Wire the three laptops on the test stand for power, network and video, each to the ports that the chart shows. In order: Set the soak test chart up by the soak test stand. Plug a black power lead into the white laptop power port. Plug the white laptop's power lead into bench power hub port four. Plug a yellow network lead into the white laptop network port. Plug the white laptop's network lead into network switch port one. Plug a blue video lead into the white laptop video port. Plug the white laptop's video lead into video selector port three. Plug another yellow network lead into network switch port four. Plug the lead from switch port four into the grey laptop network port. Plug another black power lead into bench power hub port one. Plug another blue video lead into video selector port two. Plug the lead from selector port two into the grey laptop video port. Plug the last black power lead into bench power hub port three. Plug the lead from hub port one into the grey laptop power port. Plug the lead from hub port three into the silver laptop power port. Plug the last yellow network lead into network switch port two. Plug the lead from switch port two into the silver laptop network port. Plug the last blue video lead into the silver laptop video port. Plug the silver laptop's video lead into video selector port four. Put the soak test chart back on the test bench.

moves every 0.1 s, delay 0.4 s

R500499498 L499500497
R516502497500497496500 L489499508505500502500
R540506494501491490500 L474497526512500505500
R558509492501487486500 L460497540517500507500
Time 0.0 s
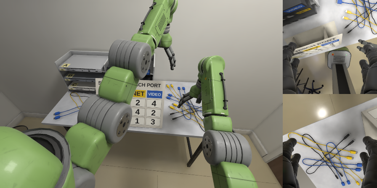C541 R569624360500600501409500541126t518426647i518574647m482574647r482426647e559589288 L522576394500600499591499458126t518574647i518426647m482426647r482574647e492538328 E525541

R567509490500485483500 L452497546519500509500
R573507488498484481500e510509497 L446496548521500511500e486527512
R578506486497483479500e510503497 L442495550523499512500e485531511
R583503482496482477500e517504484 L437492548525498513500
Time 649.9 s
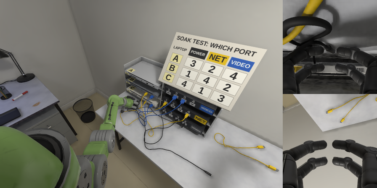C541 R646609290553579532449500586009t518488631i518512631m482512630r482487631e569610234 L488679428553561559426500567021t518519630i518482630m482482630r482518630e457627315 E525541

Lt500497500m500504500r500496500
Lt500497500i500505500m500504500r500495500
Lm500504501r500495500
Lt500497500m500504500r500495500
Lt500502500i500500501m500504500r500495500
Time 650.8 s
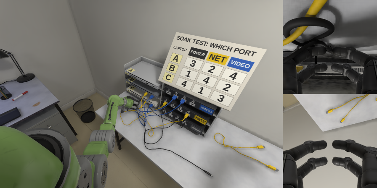C541 R646609290553579532449500586009t518488631i518512631m482512630r482487631e569610234 L488679428553561559426500567009t518512631i518486630m482489630r482510631e457627315 E525541

Lr500495499
Lm500506499
Lm500507499
hold
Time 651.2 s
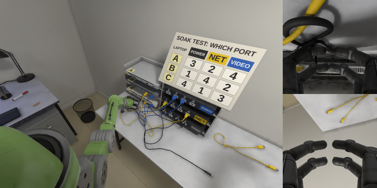C541 R646609290553579532449500586009t518488631i518512631m482512630r482487631e569610234 L488679428553561559426500567012t518514630i518486630m482491631r482505631e457627315 E525541

Lm500507498
Lt500496499i500505498m500507495r500492495
Lt500491495i500512493m500514489r500485489
Lt500487492i500519488m500521484r500478483
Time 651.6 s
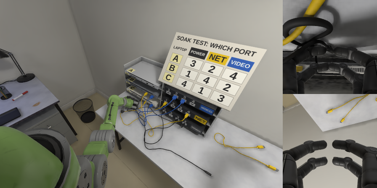C541 R646609290553579532449500586009t518488631i518512631m482512630r482487631e569610234 L488679428553561559426500567012t518514630i518486631m482492632r482504632e457627315 E525541

L500502500t500488493i500518489m500522484r500477483
L500500500
L500496500
L500491500i500519489
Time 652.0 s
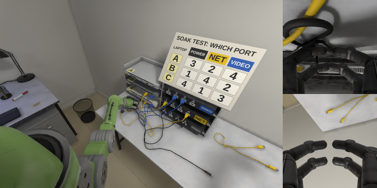C541 R646609290553579532449500586009t518488631i518512631m482512630r482487631e569610234 L488679428553561559426500567009t518512630i518487630m482493632r482504632e457627315 E525541

L500486500t501488492
L500484500
L500484499
L500490499
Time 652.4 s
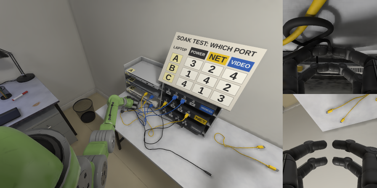C541 R646609290553579532449500586009t518488631i518512631m482512630r482487631e569610234 L488678428553561559426500567005t518510630i518488629m482493631r482503631e457627314 E525541

hold
L500499499
hold
L500498499t500485490i500522485m500526481r500475480
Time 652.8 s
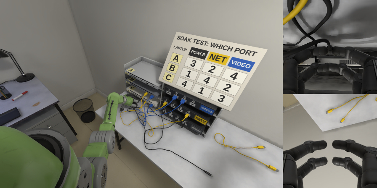C541 R646609290553579531449500586009t518488631i518512631m482512630r482487631e569610233 L488673428552562559426499567005t519510630i518489629m482493631r482503631e457627313 E525541

L499496498t500483488i500524483m500528478r500473477
L498492496i500525482m500529477r500472476
L497486494500499500500t499483487
L496480493
L497477494501499500500
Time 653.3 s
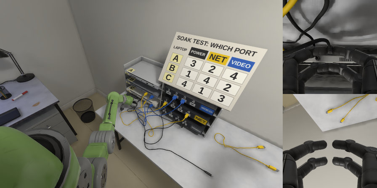C541 R646609290553579531449500586009t518488631i518512631m482512630r482487631e569610233 L488672428552562559426499567005t519510630i518489629m482493631r482503631e457626313 E525541

L500475495
L504475495500499499500
L508476495
L512480495
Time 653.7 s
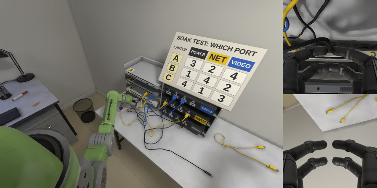C541 R646609290553579531449500586009t518488631i518512631m482512630r482487631e568610233 L487667426552562559425499566005t518510630i518489630m482494631r482503631e457627311 E525541

L514483496500500500500
L511489497
L508494498
L504496499
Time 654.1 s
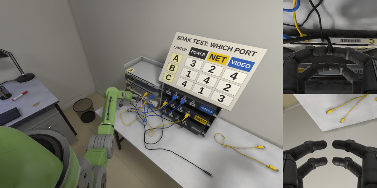C541 R646609290553579531449500586009t518488631i518512631m482512630r482487631e569610233 L488657424551561561424500565005t518510630i518489630m482494631r482503631e458627308 E525541

L501498499
hold
hold
L502498501
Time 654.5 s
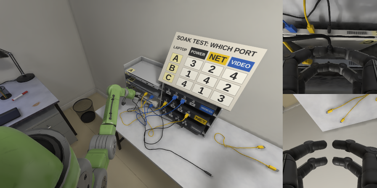C541 R646609290553579531449500586009t518488631i518512631m482512630r482487631e568610234 L493652423551561561424500565005t518510630i518489630m482494631r482503631e459626308 E525541

L504496504500499501500
L507493507499499501500
L508492508
L508492508
L506494507t501483487i499526480
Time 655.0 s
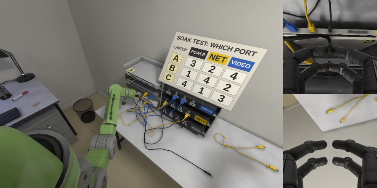C541 R646609290553579532449500586009t518488631i518512631m482512630r482487631e569610233 L494651423551561561424500565005t518510630i518489630m482494631r482503631e460626308 E525541

L504496505
L503497503
hold
hold
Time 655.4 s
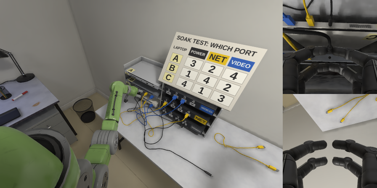C541 R646609290553579531449500586009t518488631i518512631m482512630r482487631e568610233 L497649427550562560423500564005t518510630i518489630m482494631r482503631e461623312 E525541

hold
L498500497501502500500
L496501495502504499500
L497500497502505499500
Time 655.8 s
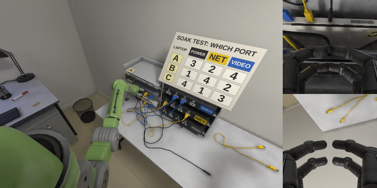C541 R646609290553579532449500586009t518488631i518512631m482512630r482487631e568610233 L498648429550562560423500564005t519510631i518489630m482494631r482503631e462621314 E525541

L500498500501504499500
L503497502
L504497502
hold
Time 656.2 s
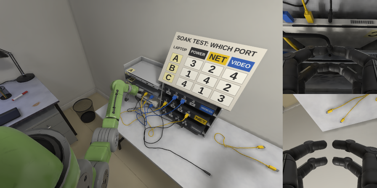C541 R646609290553579531449500586009t518488631i518512631m482512630r482487631e568610233 L498648428551562560425499566005t519510630i518489630m482494631r482503631e461622313 E525541

hold
hold
hold
hold
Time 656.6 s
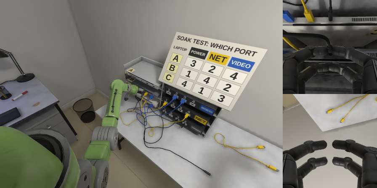C541 R646609290553579531449500586009t518488631i518512631m482512630r482487631e569610233 L498648429555560558427499569005t519510630i518489630m482494631r482503631e461621315 E525541

hold
L499499499
hold
hold
L500499499
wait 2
L501497500500499500500
L501495500500498500500
L501496501
L501498501
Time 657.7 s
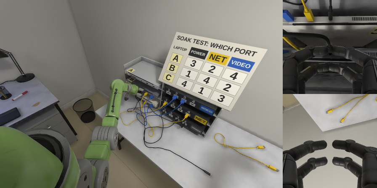C541 R646609290553579531449500586009t518488631i518512631m482512630r482487631e568610233 L499648429555560558427499569005t519510630i518489630m482494631r482503631e461621315 E525541

L502498501
L502498501
L502498502
L503499502
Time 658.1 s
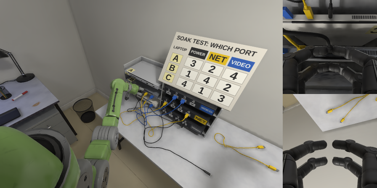C541 R646609290553579531449500586009t518488631i518512631m482512630r482487631e568610233 L499647429554560559426499567005t519510630i518489630m482494631r482503631e461620315 E525541

hold
hold
L501498501
L500499501
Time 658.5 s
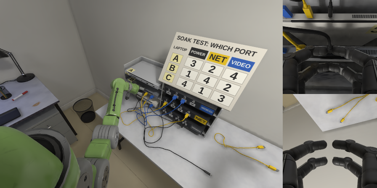C541 R646609290553579532449500586009t518488631i518512631m482512630r482487631e569610234 L500646430554560559426499568005t519510630i518489630m482494631r482503631e462620316 E525541

L500499501
L500499502
hold
L501499502
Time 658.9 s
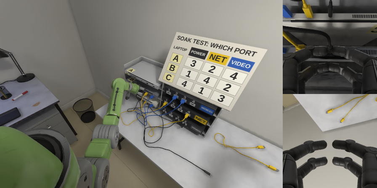C541 R646609290553579532449500586009t518488631i518512631m482512630r482487631e569610234 L500646431553560559426499568005t519510630i518489630m482494631r482503631e462620317 E525541

L502498502
hold
L502498502
hold
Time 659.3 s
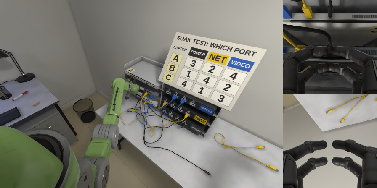C541 R646609290553579532449500586009t518488631i518512631m482512630r482487631e569610234 L500647431554560559426499568005t519510630i518489630m482494631r482503631e462620317 E525541

hold
L501498501m500529476r500471475
L500498500
L499498500t499482486r500471474
hold
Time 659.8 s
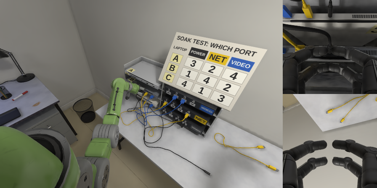C541 R646609290553579532449500586009t518488631i518512631m482512630r482487631e569610234 L500647431553561559426499568005t519510630i518489630m482494631r482503631e462619317 E525541

L500497500
L501497501
L502496501
L503496501
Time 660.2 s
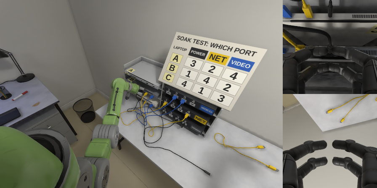C541 R646609290553579531449500586009t518488631i518512631m482512630r482487631e569610234 L500647431554560559426499568005t519510630i518489630m482494631r482503631e462620317 E525541

L503497502
L503497503
L504497503
hold
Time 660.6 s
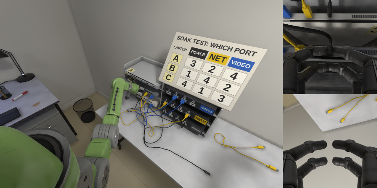C541 R646609290553579532449500586009t518488631i518512631m482512630r482487631e569610234 L500646431553561559426499568005t517510630i518489630m482494631r482503631e462619317 E525541

L504497503
hold
hold
hold
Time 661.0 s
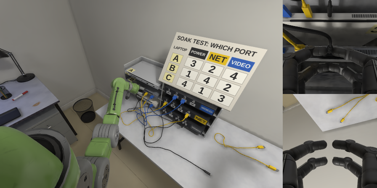C541 R646609290553579532449500586009t518488631i518512631m482512630r482487631e569610234 L500646431553561559426499568005t517510630i518488630m482494631r482503631e462619317 E525541

L503497502
L504497503
L505497504
L505496504
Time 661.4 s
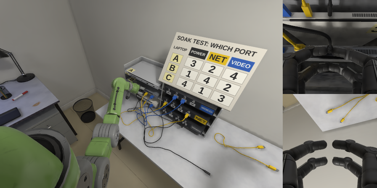C541 R646609290553579532449500586009t518488631i518512631m482512630r482487631e569610234 L500646432553561559426499567005t517510630i518488630m482494631r482503631e462619318 E525541

L505497504t501483488
L505498505
L505499505
L506499505
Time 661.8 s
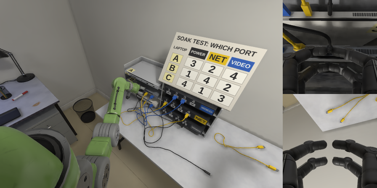C541 R646609290553579532449500586009t518488631i518512631m482512630r482487631e569610234 L501646432553561559426499567005t517510630i518488630m482494631r482503631e463619318 E525541

hold
L505498505501500499500
hold
L504499503
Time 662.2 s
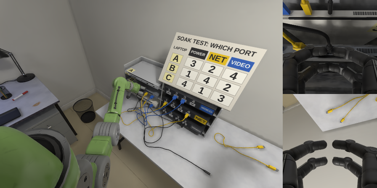C541 R646609290553579532449500586009t518488631i518512631m482512630r482487631e569610234 L501646433553561559426499567005t518509629i518488630m482494631r482503631e463618319 E525541

L502499501
L500499500i499527479
L500500499
hold
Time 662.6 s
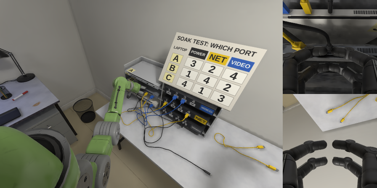C541 R646609290553579532449500586009t518488631i518512631m482512630r482487631e569610234 L502646433553561559426500567005t518509629i518488630m482494631r482503631e463618320 E525541

hold
L500500499t500487492i499522485m500524483r500477482
L500499498t500495497i500508496m500509495r500491495
Lt500501500i500499500m500501500r500499500
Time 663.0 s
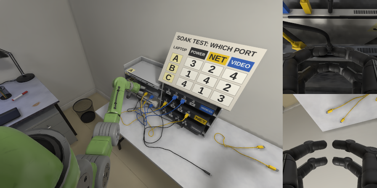C541 R646609290553579531449500586009t518488631i518512631m482512630r482487631e569610234 L501646433553560559426499567005t518509630i518488630m482494631r482503631e463618318 E525541

Lt500501500m500499500r500501500
Lt500502500i500498500m500499499r500501499
Lt500503500i500497500m500499499r500501499
Lt500503500i500497500m500498499r500502499
L499499499i500499500m500496499r500504499
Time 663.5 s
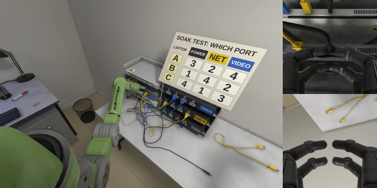C541 R646609290553579531449500586009t518488631i518512631m482512630r482487631e568610233 L501646432554560559426499567005t518510630i518488630m482493632r482504632e462618318 E525541

L496499496t500499500r500507499
L493497492i500501500
L488494486i500502500
L483490481499500501500r500501500
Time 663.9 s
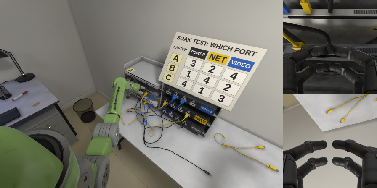C541 R646609290553579531449500586009t518488631i518512631m482512630r482487631e568610233 L501646432554560559426499567012t518513630i518485630m482490631r482507632e462619318 E525541

L478485476497500503500t500500501
L476480474496500504500
L479481477496500503500
L485486482497501502500
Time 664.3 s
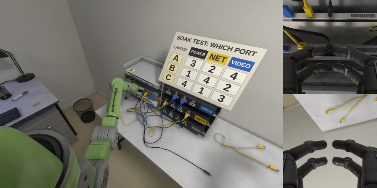C541 R646609290553579531449500586009t518488631i518512631m482512630r482487631e568610233 L497645428553560559426499567009t518512630i518486630m482487631r482513631e461620315 E525541

L492492490
L497497497499500501500
hold
hold
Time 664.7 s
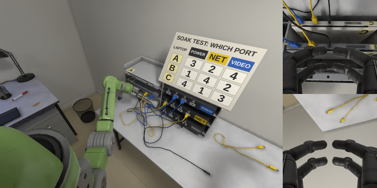C541 R646609290553579532449500586009t518488631i518512631m482512630r482487631e569610234 L488638419550565557426499567009t518512631i518487630m482487631r482513631e458621309 E525541

L504501497t500503500i500497501m500497500r500502500
L508503495t500508500i500493501m500493500r500507500
L515507493501499499500i500493500m500493500
L521510492501498498500
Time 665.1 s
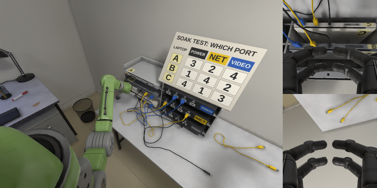C541 R646609290553579531449500586009t518488631i518512631m482512630r482487631e569610233 L487637417550566556426499567009t518512631i518487630m482487631r482513631e458621308 E525541

L525511492501498499500
L524510492502499499500
L518508494501499499500
L511505496501499499500
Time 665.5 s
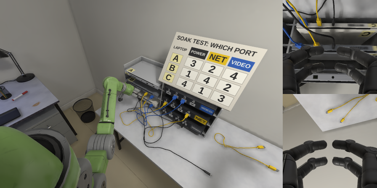C541 R646609290553579531449500586009t518488631i518512631m482512630r482487631e569610233 L491639416550566556426499567021t518519631i518482631m482482631r482518631e459623306 E525541

L505502497
hold
hold
hold
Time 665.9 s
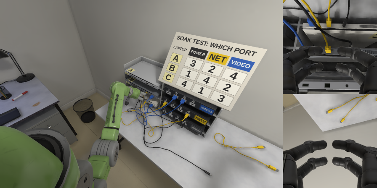C541 R646609290553579531449500586009t518488631i518512631m482512630r482487631e568610234 L500643413549564558424499565024t518520631i518480630m482480631r482520631e462626302 E525541

L502501503501500499500
L505502507502500498500
L508504511504500497500
L510505513505500496500
L510505512505500496500
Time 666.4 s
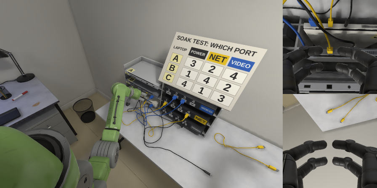C541 R646609290553579531449500586009t518488631i518512631m482512630r482487631e568610234 L501644413549564559424499565024t518520631i518480630m482480631r482520631e463627301 E525541

L508504509504500497500
L504501504
hold
hold
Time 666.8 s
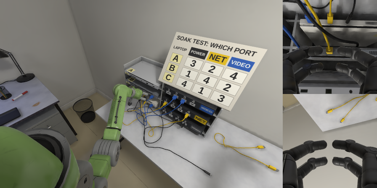C541 R646609290553579532449500586009t518488631i518512631m482512630r482487631e568610234 L505646417552559562424499565024t518520631i518480630m482480631r482520631e464627303 E525541

L500500499t500494500i500505500m500505500r500495500
L501501499
Lt500495500i500505500m500505500r500495500
Lt500497500i500505500m500505500r500494500
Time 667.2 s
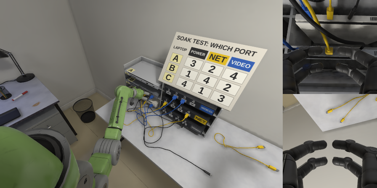C541 R646609290553579532449500586009t518488631i518512631m482512630r482487631e568610234 L507647420554556564424499565024t518520631i518480630m482480631r482520631e464628304 E525541

Lt500498500i500505500m500505500r500495500
Lt500497500i500505500m500505500r500494500
Lt500497500i500500499m500505500r500494500
Lt500501500i500500499m500505500r500494500
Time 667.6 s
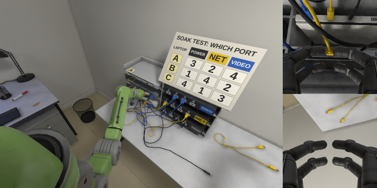C541 R646609290553579531449500586009t518488631i518512631m482512630r482487631e568610233 L507647420554556564424499565015t518515631i518484631m482484631r482516631e464628304 E525541

Lm500505500
Lt500496497i500507497m500505497r500495496
Lt500488492i500517490m500515489r500485488
Lt500482488i500525482m500522481r500477480
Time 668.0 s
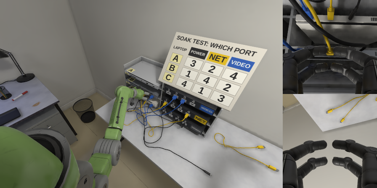C541 R646609290553579532449500586009t518488631i518512631m482512630r482487631e568610234 L507647420554555564424499565009t518512632i518487631m482490631r482509631e464628304 E525541

Lt500481487i500526481m500525480r500475479
Lt501481486
L502499500t501480486i500526480
L503500502i500527479r500475480
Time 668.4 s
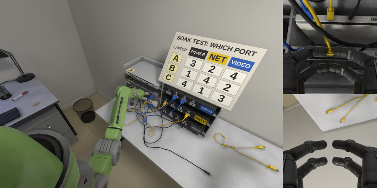C541 R646609290553579531449500586009t518488631i518512631m482512630r482487631e568610233 L507647420554556564424499565006t518511630i518489629m482494630r482505630e464628304 E525541

L504499504
L506498506
L507499507
L507500507
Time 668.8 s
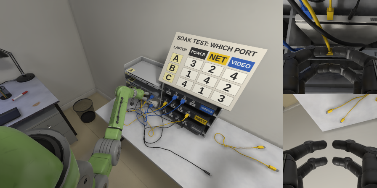C541 R646609290553579532449500586009t518488631i518512631m482512630r482487631e569610234 L507647420553556564424499565005t519511631i518489630m482494629r482504629e465628304 E525541

L507501507
L508501507
L509500506t499480485i500527482m500525480
L509499506
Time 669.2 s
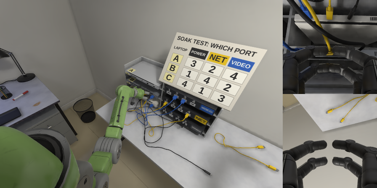C541 R647609290553578532449500586009t518488631i518512631m482512630r482487631e569610235 L508647422553556563424499565005t519511631i518489629m482494629r482504629e466627307 E525541

hold
L508498507
L506498505
L505498503
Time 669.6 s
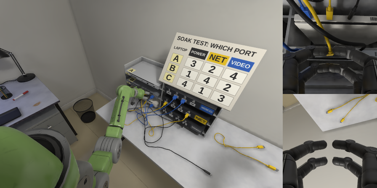C541 R647609290553578532449500586009t518488631i518512631m482512630r482487631e569610235 L509647422553556564424499565005t519511631i518490628m482494629r482504629e466627307 E525541

L505498503
L505498503
hold
hold
